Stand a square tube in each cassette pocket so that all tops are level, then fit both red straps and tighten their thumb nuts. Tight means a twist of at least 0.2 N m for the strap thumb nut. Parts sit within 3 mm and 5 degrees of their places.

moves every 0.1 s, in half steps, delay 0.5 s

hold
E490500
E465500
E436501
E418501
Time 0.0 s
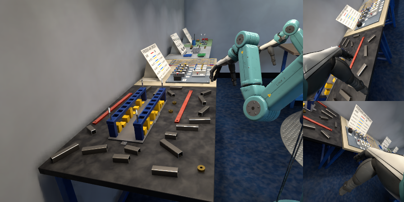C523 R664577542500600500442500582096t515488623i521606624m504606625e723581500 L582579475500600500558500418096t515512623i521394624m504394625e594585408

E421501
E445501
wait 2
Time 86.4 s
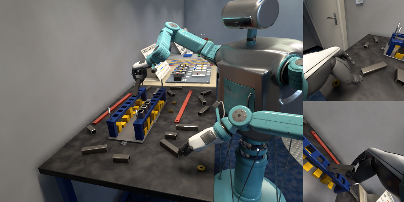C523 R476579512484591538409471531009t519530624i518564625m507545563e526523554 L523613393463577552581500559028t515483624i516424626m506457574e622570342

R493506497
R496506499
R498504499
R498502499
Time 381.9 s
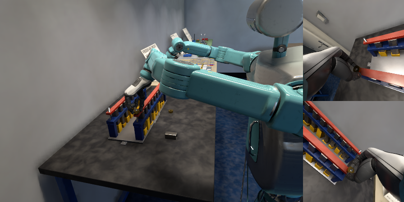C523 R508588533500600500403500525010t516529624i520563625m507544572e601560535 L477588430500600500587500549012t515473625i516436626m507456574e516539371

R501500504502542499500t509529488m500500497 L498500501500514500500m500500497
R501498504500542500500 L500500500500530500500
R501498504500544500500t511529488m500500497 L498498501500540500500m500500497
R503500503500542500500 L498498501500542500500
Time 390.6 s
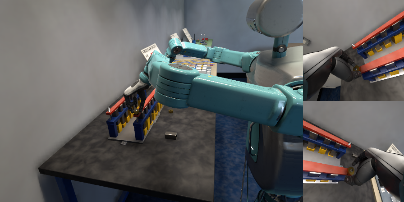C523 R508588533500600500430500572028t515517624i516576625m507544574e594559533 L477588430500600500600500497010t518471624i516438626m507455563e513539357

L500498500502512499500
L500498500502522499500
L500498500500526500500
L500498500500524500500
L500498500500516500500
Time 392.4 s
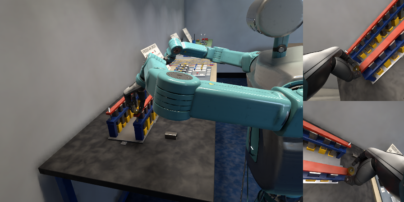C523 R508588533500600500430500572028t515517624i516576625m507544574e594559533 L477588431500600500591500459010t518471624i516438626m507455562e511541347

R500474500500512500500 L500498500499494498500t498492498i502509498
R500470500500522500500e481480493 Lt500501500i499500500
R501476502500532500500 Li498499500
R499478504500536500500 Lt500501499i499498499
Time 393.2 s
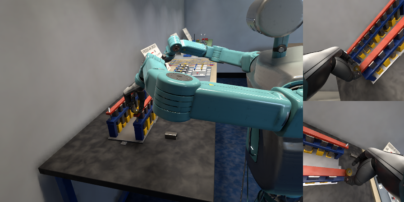C523 R508584533500600500435500576028t515517624i516576625m507544574e591557533 L477588430500600500590500456011t519472625i518437626m507455562e511541347

R496482507500536500500e474472483 L499450490498496501500t498505500m500501507
R496484509501536498500e471468479 L499428469498490501500i500498500m500500506
R498486513502536499500e471468479 L499420448500484500500t499500500
R496490516500536500500e475472480 L499436425500480500500
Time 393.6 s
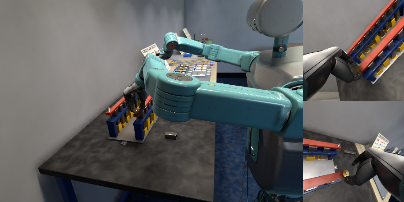C523 R508579533500600500459500591028t515517624i516576625m507544574e585555530 L477588431500600501590500456016t518475624i516433626m507455563e511542347

R495494518500536500500e475474478 L498456409500478500500
R496504514500530500500e478482481 L499476398500478500500
R498510507500522500500e486488487 L500488394499478498500
R499510504500512500500e494490493 L500496394499478498500
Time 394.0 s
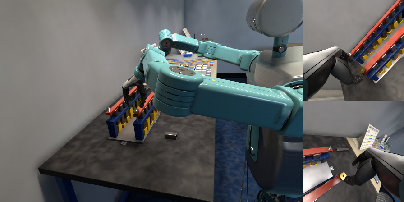C523 R507575535500600500485500599028t515517624i516576625m507544574e579549526 L477579428500600500591500459028t516483624i515423626m507457572e512537345

Re499496498 L498500394498480499500
L498502394498480501500
L499502392500478500500
L499504392499478498500
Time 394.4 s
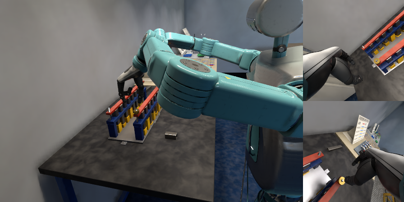C523 R506574538500600500510500599028t515517624i516576625m507544574e574544522 L477568410500600501596501474028t515483624i515424626m507457574e515532332

L499508396499480498500
L500514415498482499500
L500518437498486499500e527514459
R500500500 L498512465e518504476
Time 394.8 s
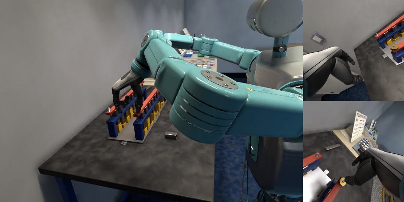C523 R506576539500600500515500599028t515517624i516576625m507544574e574543521 L477568388500600500599500488028t515483624i515424626m507457574e520534315

L499504488500498500500
hold
hold
hold
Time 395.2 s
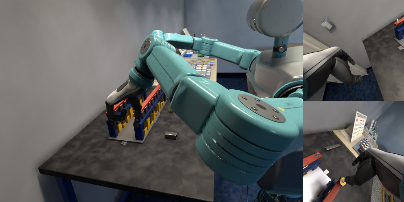C523 R506576539500600500515500599028t515517624i516576625m507544574e574543521 L477570367500600501600500503028t515483624i515424626m507457574e528539300

hold
B500500501
B503497509
B508492525
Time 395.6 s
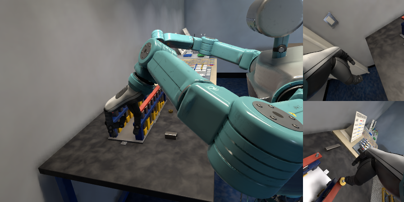C523 R506576539500600500515500599028t515517624i516576625m507544574e574543521 L477571362500600500600500506028t515483624i515424626m507457574e530539298

B514487543
B519484556
B521482563
B521481565
B520482561
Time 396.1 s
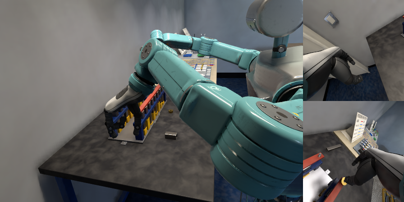C523 R503575537500600500513500599028t515517624i516576625m507544574e572543521 L477571360500600500600500508028t515483624i515424626m507457574e531539297

B517485551
B513489538
B507494521
hold
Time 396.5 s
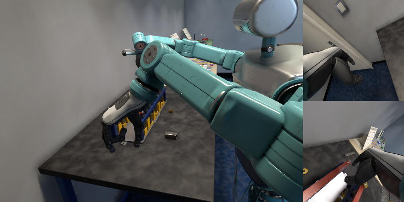C523 R479576526500600500499500600028t515517624i516576625m507544574e548543520 L479571347500600500597500523028t515483624i515424626m507457574e542539292

hold
hold
hold
hold
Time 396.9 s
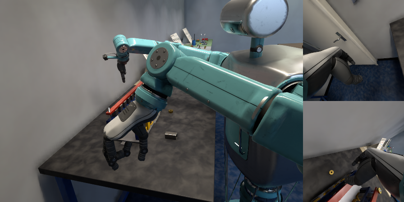C523 R453576509501600500482500598028t515517624i516576625m507544574e524543514 L483571332500600501592500539028t515483624i515424626m507457574e554539289

R494520508500506500500
R489544515500512500500e494504494
R483572521500518500500e493506490
R481588523500522502500e485522485
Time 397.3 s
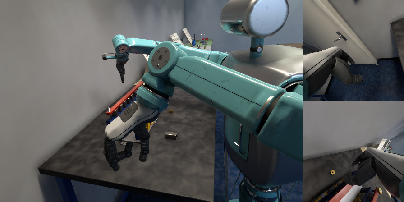C523 R453576509500600500482500598028t515517624i516576625m507544574e522543514 L483571332500600500592500539028t515483624i515424626m507457574e555539289

R481600523500524500500e481542479
R483600521502524500500e481546475
R487584515502520500500
R494566508500514502500
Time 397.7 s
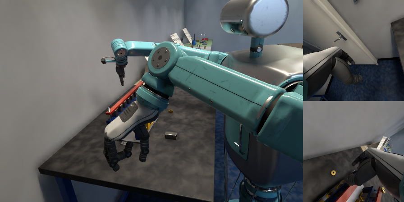C523 R451582511500600500487500599028t515517624i516576625m507544574e522544513 L483571332500600500592500539028t515483624i515424626m507457574e555539289

R498540504500508502500
R500520502
hold
hold
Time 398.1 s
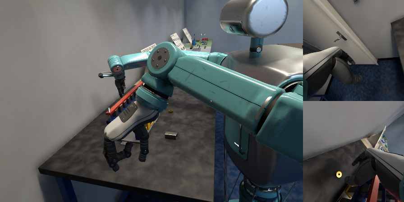C523 R448602515501600500504500600028t515517624i516576625m507544574e518551509 L483571332500600500592500539028t515483624i515424626m507457574e555539289

hold
hold
R500514500t501502500i500498500
R500530500t501507499i500494499m500500499
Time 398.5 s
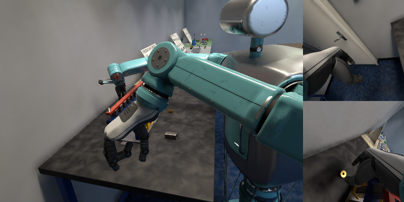C523 R447609516500600500509500600028t515517624i516576625m507544574e516556506 L483571332500600500592500539028t515483624i515424626m507457574e555539289

R500546500t500505500i499496500m500500501
R500552500t500504500i500496500m500499500
R500548500t500500501i500500501m500500501
R500538500t500504500i500496500
R500522500t500505500i500495500
Rt500506500i500494500
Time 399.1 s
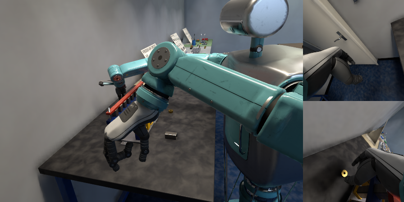C523 R447611516500600500509500600027t515518624i516575625m507544574e516557506 L483571332500600500592500539028t515483624i515424626m507457574e555539289

Rt500505500i500495500
Rt500505500i500495500
Rt500504499i500495499
Rt501510497i502489497m500500497
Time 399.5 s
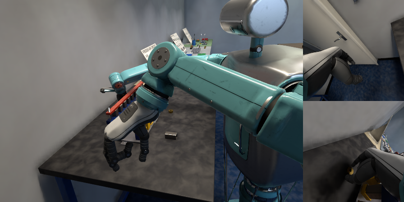C523 R447622516500600500509500600019t515523625i515571626m507544574e516562505 L483571332500600500592500539028t515483624i515424626m507457574e555539289

Rt501517494i503483494
Rt501518494i503482494m500500497
Rt501519494i502482494m500500497
R500492496500496500500m500500497
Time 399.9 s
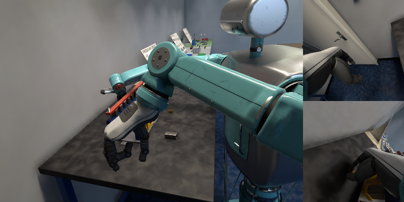C523 R447623516500600500509500600012t515528625i515565626m507544574e516562505 L483571332500600500592500539028t515483624i515424626m507457574e555539289

R499478488500488500500i503482494m500500497
R497464478500478500500m500500497
R496458468500468500500
R496458462500462500500t502519494m500500497
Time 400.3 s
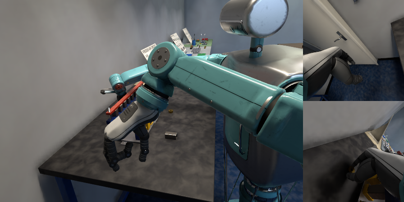C523 R447623516500600500509500600010t515530624i516564625m507544571e516562505 L483571332500600500592500539028t515483624i515424626m507457574e555539289

R494458458500460500500
R494460456500460500500m500500497
R494462454500460500500
R494464454500462500500
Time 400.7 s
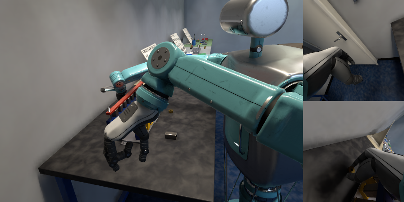C523 R447618513500600500498500600010t515530624i516564625m507544567e517560507 L483571332500600500592500539028t515483624i515424626m507457574e555539289

R494464454500462498500
R492464454498460498500
R492464454498460500500
R494464454500460500500t503519495m500501499
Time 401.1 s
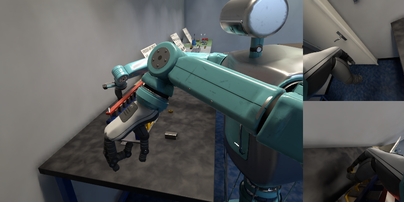C523 R446609504500600500470499595010t515530624i516564625m507544564e519555511 L483571332500600500592500539028t515483624i515424626m507457574e555539289

R494466452500460500500
R494466452498462500500
R494466454498462500500
R494464454500460500500
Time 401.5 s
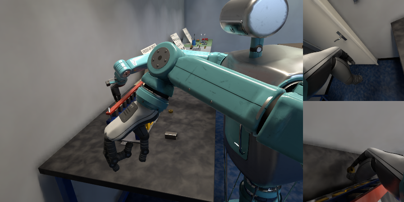C523 R444602494500600500444500583010t515530624i516564625m507544563e520551513 L483571332500600500592500539028t515483624i515424626m507457574e555539289

R492464452500460500500
R492466452498460500500
R494466452498460500500
R494466454500462500500
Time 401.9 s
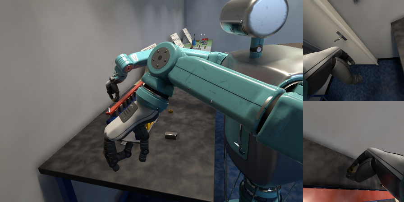C523 R443595484500600500423500564010t515530625i516564625m507545563e521548513 L483571332500600500592500539028t515483624i515424626m507457574e555539289

R494466452500462500500
R494466452500460500500
R492466452498460500500
R492468454498462500500
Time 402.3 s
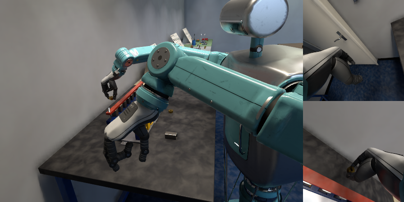C523 R442587474500600500408500539010t515530625i516564625m507545563e521545512 L483571332500600500592500539028t515483624i515424626m507457574e555539289

R494474456500466500500
R496480460500472500500
R496490470500478500500
R497496480498486502500t503519494
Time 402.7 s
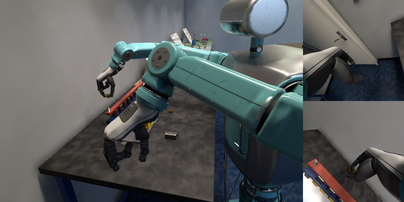C523 R441580464500600501401500511010t515530625i516564625m507545563e520543510 L483571332500600500592500539028t515483624i515424626m507457574e555539289

hold
R500500498
hold
hold
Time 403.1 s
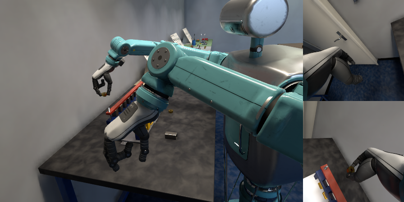C523 R440576456500600501400500490010t515530625i516564625m507545563e518542506 L483571332500600500592500539028t515483624i515424626m507457574e555539289

B499497496
B497490484
B493479467
R502500508500500500500 B490468451
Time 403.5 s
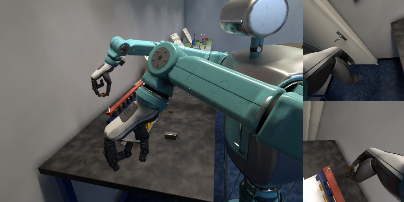C523 R439575453500600500401499484010t516530625i516564625m507545563e517542505 L483571332500600500592500539028t515483624i515424626m507457574e555539289

B487461440
B486458435
B485458435
B487461440
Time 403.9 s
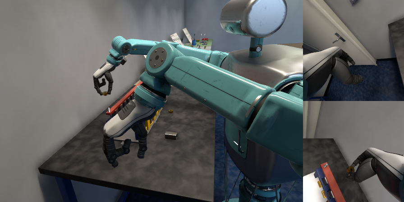C523 R440575457500600500401500486010t516530625i516564625m507545563e519542508 L482572335500600501593499537028t515483624i515424626m507457574e553539292

B489467450
B492476463
B496488480
hold
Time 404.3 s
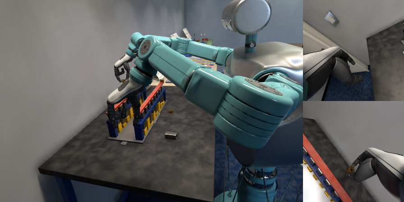C523 R458575509500600500400500506010t516530625i516564625m507545563e542542538 L475571381500600500598499518028t515483624i515424626m507457574e538539319

hold
hold
hold
hold
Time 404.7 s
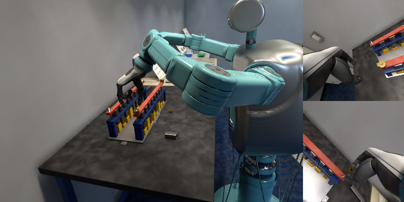C523 R477575543499600500402499519010t516530625i516564625m507545563e567542562 L476571414500600500600500504028t515483624i515424626m507457574e529539346

hold
hold
R500504500 L512500524
R500510500 L525500547
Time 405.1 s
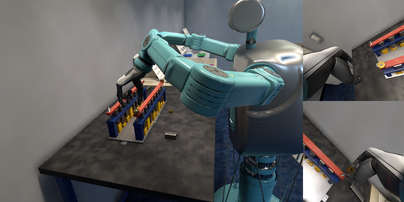C523 R477575542500600500402500519010t516530625i516564625m507545563e568542563 L476571413500600500600500504028t515483624i515424626m507457574e528539348

R500520500 L537508572
R500528500 L544518587
R500526500 L547526594
R500522500 L548528594e467478575
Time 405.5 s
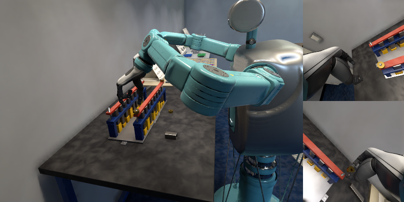C523 R477575542500600500402500519010t516530625i516564625m507545563e568542563 L476571413500600500600500504028t515483624i515424626m507457574e528539348

R499514498 L548528592
L548526592
R500500500 L548528592
L547528594
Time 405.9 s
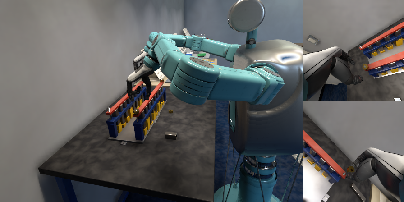C523 R477580542500600500402500520010t516530625i516564625m507545563e568544564 L484574429500600500600500504028t515483624i515424626m507457574e523536356

L548528594500502500500
L548528592
L548530592
L547532590
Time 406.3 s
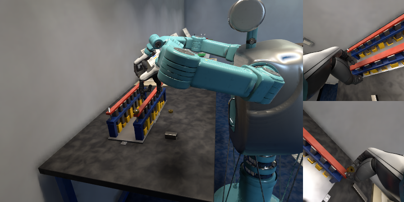C523 R477582542500600500402500519010t516530625i516564625m507545563e568545564 L494580449500600500600500504028t515483624i515424626m507457574e516533374

L545536589
L544544585
L539560578
L534572567e516546577
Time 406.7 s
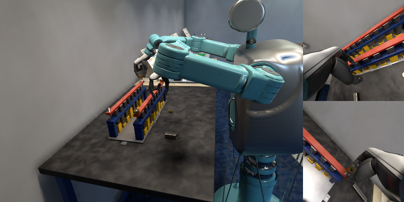C523 R477582542500600500402500519010t516530625i516564625m507545563e568545564 L504586468500600500600500504028t515483624i515424626m507457574e513532395

L522572543e506566553
L514564523e495580525
L505540509e494558506
L501518502e499522503
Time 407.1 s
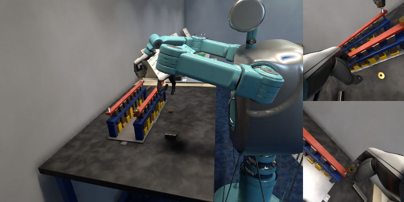C523 R477582542500600500402500519010t516530625i516564625m507545563e568545564 L513594486500600500600500504028t515483624i515424626m507457574e515536416

hold
hold
hold
hold
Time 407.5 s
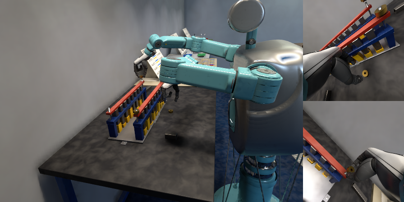C523 R477582542500600500402500519010t516530625i516564625m507545563e568545564 L517608495500600500600500504028t515483624i515424626m507457574e516549428

hold
R500502500
R500506500
R501508502499500498500
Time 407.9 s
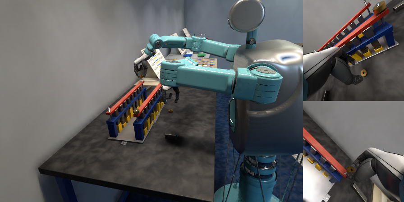C523 R477582542500600500402500519010t516530625i516564625m507545563e568545564 L517609495500600500600500504028t515483624i515424626m507457574e516551428

R501508502
R500506500
R498504501
R498502501t501519494
R499502498
